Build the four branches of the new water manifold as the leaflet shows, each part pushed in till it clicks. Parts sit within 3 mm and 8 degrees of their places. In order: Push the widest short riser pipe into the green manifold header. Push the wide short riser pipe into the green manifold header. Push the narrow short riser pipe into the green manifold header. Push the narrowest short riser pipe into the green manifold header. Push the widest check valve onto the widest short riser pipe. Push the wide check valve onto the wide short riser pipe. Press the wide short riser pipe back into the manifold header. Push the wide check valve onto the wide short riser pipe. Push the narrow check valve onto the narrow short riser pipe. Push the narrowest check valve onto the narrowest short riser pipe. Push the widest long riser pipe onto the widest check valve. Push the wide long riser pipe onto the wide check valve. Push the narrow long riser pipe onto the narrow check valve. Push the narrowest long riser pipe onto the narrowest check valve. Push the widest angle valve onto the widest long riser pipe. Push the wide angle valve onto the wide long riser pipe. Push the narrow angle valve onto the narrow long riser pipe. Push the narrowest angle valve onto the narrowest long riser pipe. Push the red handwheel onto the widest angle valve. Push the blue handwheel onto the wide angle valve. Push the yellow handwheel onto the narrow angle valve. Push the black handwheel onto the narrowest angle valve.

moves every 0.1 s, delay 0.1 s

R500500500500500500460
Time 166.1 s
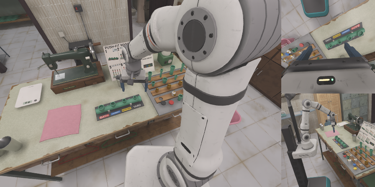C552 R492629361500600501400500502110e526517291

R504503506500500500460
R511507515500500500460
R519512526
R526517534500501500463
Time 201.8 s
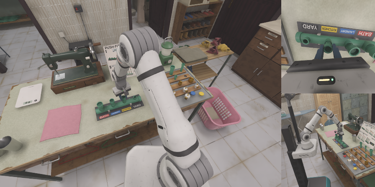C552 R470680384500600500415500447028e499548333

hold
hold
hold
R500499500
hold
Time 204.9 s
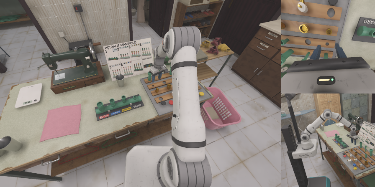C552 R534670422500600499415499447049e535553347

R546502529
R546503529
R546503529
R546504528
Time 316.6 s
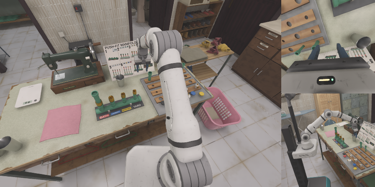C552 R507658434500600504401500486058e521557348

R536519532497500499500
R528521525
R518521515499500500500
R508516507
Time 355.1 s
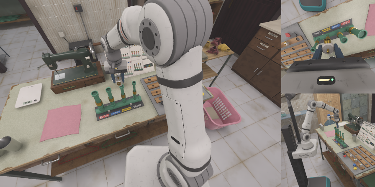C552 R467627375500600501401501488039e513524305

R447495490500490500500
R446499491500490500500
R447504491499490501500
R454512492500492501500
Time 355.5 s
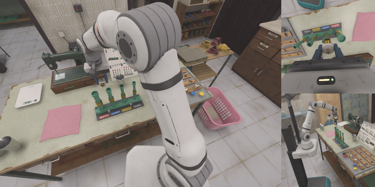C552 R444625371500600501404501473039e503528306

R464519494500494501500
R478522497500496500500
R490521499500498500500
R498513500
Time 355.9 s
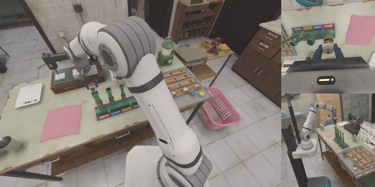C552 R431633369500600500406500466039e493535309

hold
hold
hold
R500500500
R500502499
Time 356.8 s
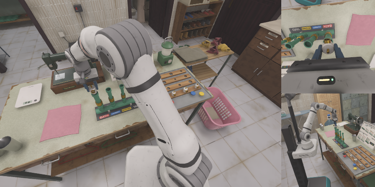C552 R431637369500600500406500466039e491536310

R500506499
R500506500
R500505500
R500505500
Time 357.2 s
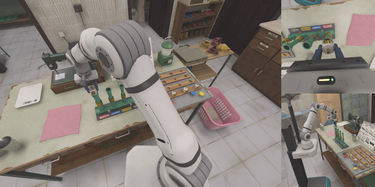C552 R431640368500600500406500467039e491537311

R500506500
R500506500
R500506500
R500505499
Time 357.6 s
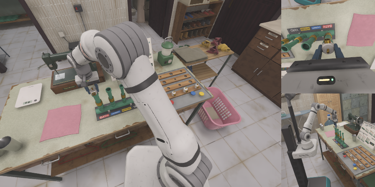C552 R431642368500600500406500467039e490538312

R500507500
R500508500
hold
hold
R500503500
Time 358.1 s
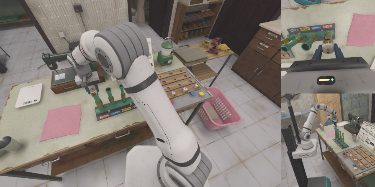C552 R430642369500600500406500467039e489538312

R500499500
hold
R500498500
hold
hold
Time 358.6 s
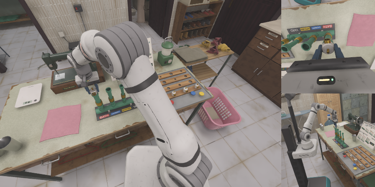C552 R431642368500600500406500467039e490538312

R500498500500500500515
R500498499500500500510
hold
hold
R500494500500500500507
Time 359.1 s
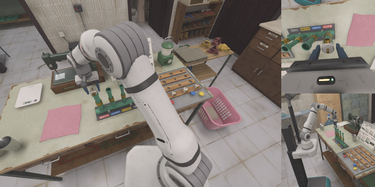C552 R431642368500600500406500467050e490538312

R500482500
R506473502
R515474504
R529480508
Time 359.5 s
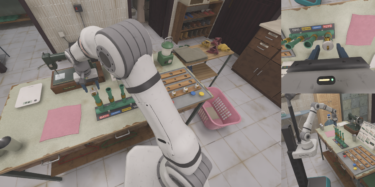C552 R431635369500600500406500467057e492536310

R542488511
R551493514
R554497515500500500500
R555500516
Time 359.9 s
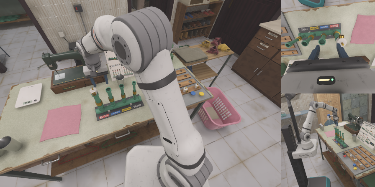C552 R447629373500600500406500467057e502530309

R555502515500500500500
R555502515
R554502515
R554503515
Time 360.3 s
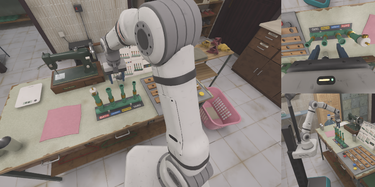C552 R470630379499600500406499467057e513526308

R554504516
R554506516
R553508515
R553510515
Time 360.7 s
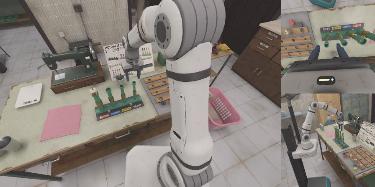C552 R493632385499600500406499467057e521525310

R553511515
R553512515
R553514515
R552515515
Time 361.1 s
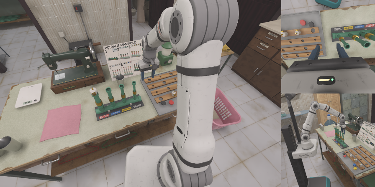C552 R515636391499600500406499467057e529526314

R552517515500499500500
R551518515
R551519514
R550520515
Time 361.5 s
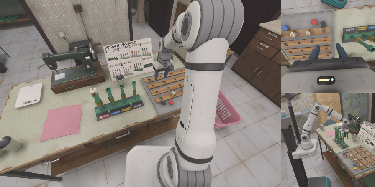C552 R537643397499600500406499466057e537530322

R550521514
R550523514
R549524514
R548525514
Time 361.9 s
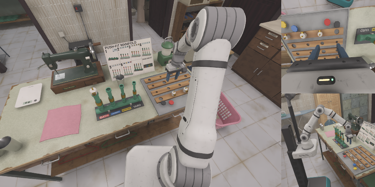C552 R558652403499600499406499466057e547536330

R548526514
R547528514
R545531513
R540535512
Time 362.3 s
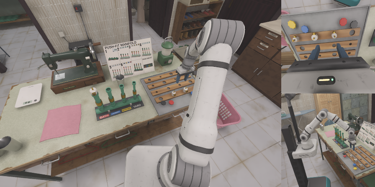C552 R578663409499600499406499466057e558546338

R534537510
R524535507
R513529504
R505519501
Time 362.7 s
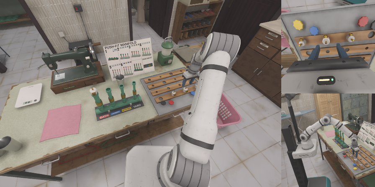C552 R592678413499600499406499466057e567559346

R501509500
hold
hold
hold
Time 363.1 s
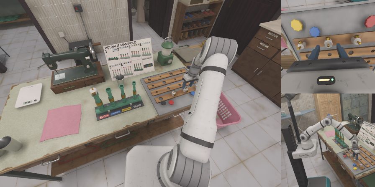C552 R593683413499600500406499466057e568563348

hold
R500506500
R499513501501499499500
R499518501
R499518500500500500500
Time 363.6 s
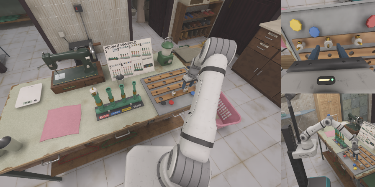C552 R593686413500600500406500465057e568564348

R500516499
R500514500
R500509500
hold
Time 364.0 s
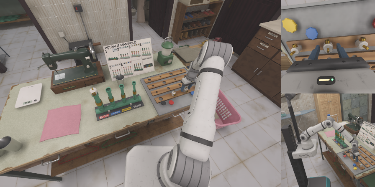C552 R593693413500600500406500465057e569568351

hold
R500499500500500500465
hold
hold
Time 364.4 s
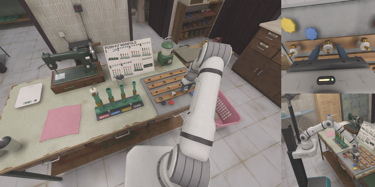C552 R593694413500600500406500465057e569569351

hold
hold
hold
hold
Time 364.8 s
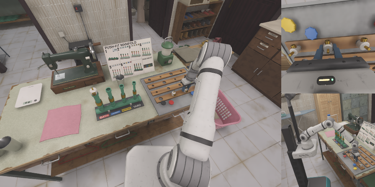C552 R593694413500600500406500465032e569569351

hold
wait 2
R500487499
R499473499
R492462497
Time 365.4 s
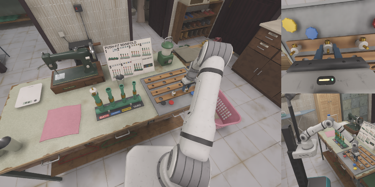C552 R593690413500600500406500465032e569568350

R482461494
R470462492
R461465489
R455467487
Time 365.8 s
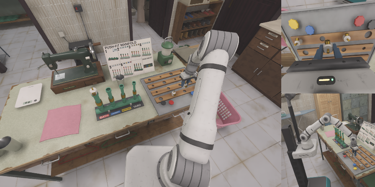C552 R584675411500600501406500465032e563556344

R453469486
R453470486
R453471486
R452472487
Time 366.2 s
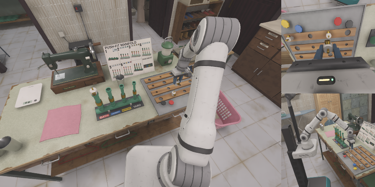C552 R565662406500600501406501465032e552543337

R452473487
R452473486
R451474486
R450475486
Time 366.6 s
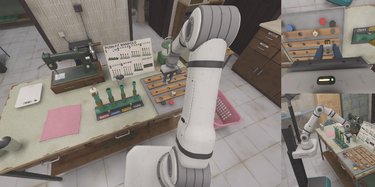C552 R545651400500600500406500465032e542534328

R450477486
R450479486
R449481485
R448482485
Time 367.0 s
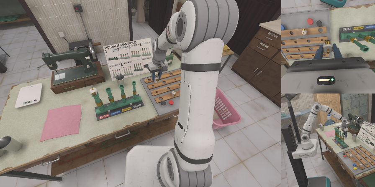C552 R524641395500600500406500465032e533528320

R448484486
R447485486
R447487485
R446489485
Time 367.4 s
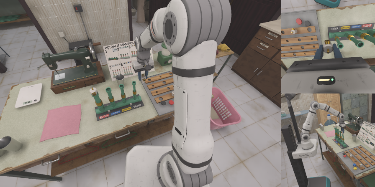C552 R502635389500600500406500465032e525526313

R446491485500500500500
R446493486
R446494486
R446495485
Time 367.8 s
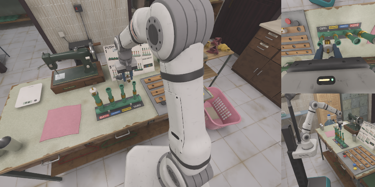C552 R479631383501600501406501465032e517526310

R446497485
R449502486
R454506488
R469512491
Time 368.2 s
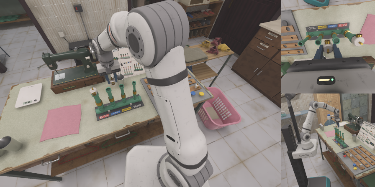C552 R457631377501600501406501465032e507528310

R484515495
R495512498
hold
hold
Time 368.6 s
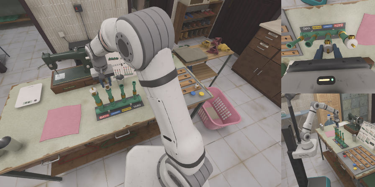C552 R450636375500600500406500465032e502531311

hold
hold
R500500501
R500502501
R500504501
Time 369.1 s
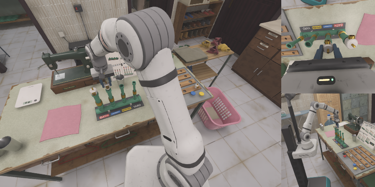C552 R450636375500600500406500465032e502531311

R500506501
R500506501
R500506501
R500505500
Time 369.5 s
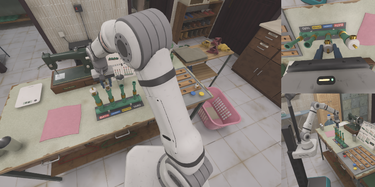C552 R450638376500600500406500465032e501532312

R500505500
R500505500
R500506500
R500506500
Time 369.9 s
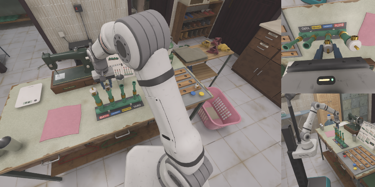C552 R450641376500600500406500465032e500533313

R500506500
R500505500
R500507500
R500508500
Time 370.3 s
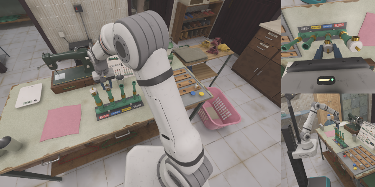C552 R450642376500600500406500465032e500534314

hold
hold
R500503500
R500499500
hold
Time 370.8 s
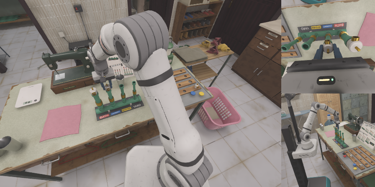C552 R450642376500600500406500465032e500533314

hold
hold
hold
R500498500
hold
hold
R500500500
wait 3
R500500500500500500514
R500500500500500500510
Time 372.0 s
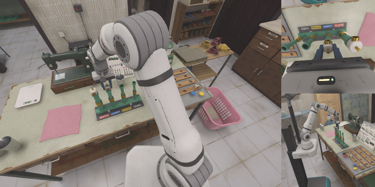C552 R450642376500600500406500465032e500533314

hold
hold
R501494499500500500510
R501481500
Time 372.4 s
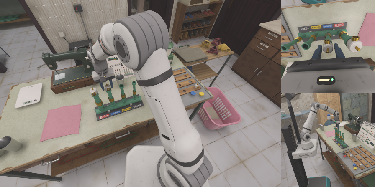C552 R450642376500600500406500465042e500533314

R503470501
R511467503
R523474505
R537484509
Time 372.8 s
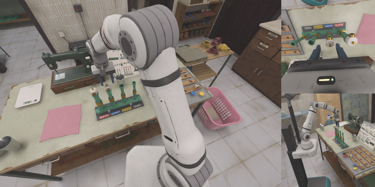C552 R453630377500600500406500465052e504530311

R548495512
R554504513
R555509513
R554513513
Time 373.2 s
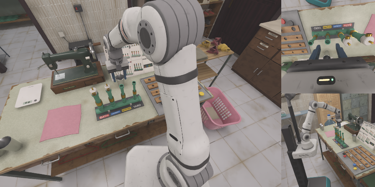C552 R473629381500600500406500465052e513526309

R554515513
R554516513
R553516513
R553517513
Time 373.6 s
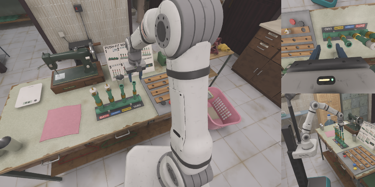C552 R496635387500600500406500465052e521526312

R553518514
R553518513
R553519513
R552519513
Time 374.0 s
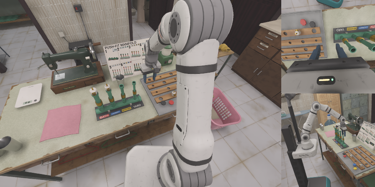C552 R518643392500600500406500465052e529527317

R552521513
R551522513
R550525512
R549527512
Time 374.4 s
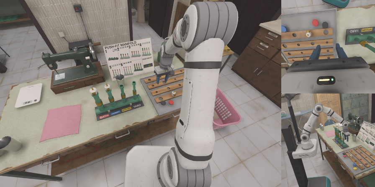C552 R540652397500600500406500465052e537532325

R547530512
R545534511
R540537510
R532540508
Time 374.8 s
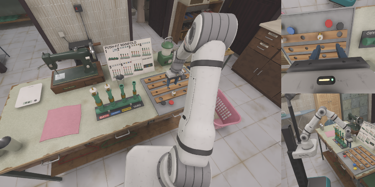C552 R559665402500600500406500465052e547540334

R523539506
R512534503
R505524501
R501511500
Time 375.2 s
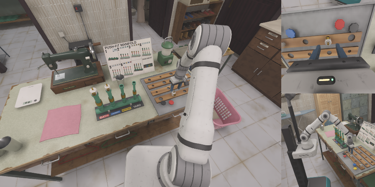C552 R567681403500600500406500465052e554550343

hold
hold
R499507501
R498515501
